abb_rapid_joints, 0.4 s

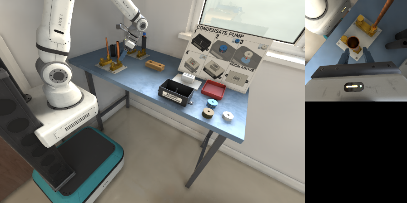R joints 15 17 114 15 76 23, 421 -41 869, -36 35 -86, 71 70 0, 42. Torso joints 335. Camera -177 -624 1222, 67 36 -64, 54 -84 9
MoveAbsJ [15.2,17.0,114.1,14.8,76.3,23.0], vmax, fine, tool0;
g_MoveTo 42.5;
Set_torso [334.9];

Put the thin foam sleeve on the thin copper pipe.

MoveAbsJ [15.3,16.0,105.8,13.2,84.0,23.9], vmax, fine, tool0;
